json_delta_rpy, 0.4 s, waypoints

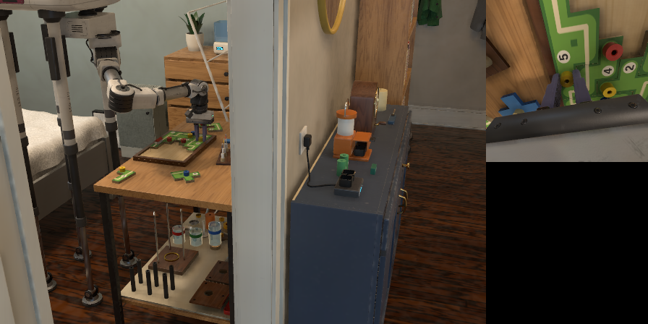R 638 48 17, 0 0 -100, -100 -8 0, 21. Base. Camera 1566 -1974 820, -32 87 -38, 94 34 -1

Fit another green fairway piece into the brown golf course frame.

{"arm": {"position": {"x": 0.5, "y": 1.1, "z": -3.6}, "grip": 0.00}}
